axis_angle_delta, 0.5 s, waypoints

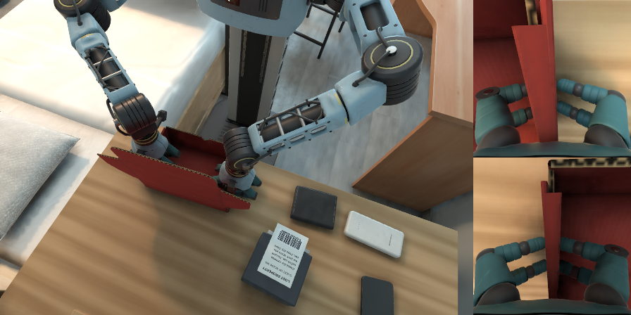R 513 -89 11, 0 0 -100, -6 100 0, 10, tips 19 -14 107, 19 12 106, -19 13 106, -19 -12 107. L 499 136 -5, 1 -2 -100, 0 100 -2, 11, tips 19 13 109, 19 -14 109, -19 -14 109, -19 13 109. Base. Camera 759 210 699, -44 -13 -89, -36 93 4

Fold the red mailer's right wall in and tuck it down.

right position: 0.1 0.0 -0.1; rotation: 0.53 0.74 0.42 0.2; gripper: 0.3; thumb: 0.0 0.4 0.0; index: 0.0 -0.3 -0.1; middle: 0.0 -0.3 -0.1; ring: 0.0 0.3 -0.1
left position: 0.1 0.0 -0.1; rotation: -0.24 0.97 0.03 0.1; gripper: 2.2; thumb: 0.0 0.0 0.0; index: 0.0 -1.1 0.9; middle: 0.0 -0.2 0.5; ring: 0.0 0.0 0.1
base: 0.0 0.0 0.0
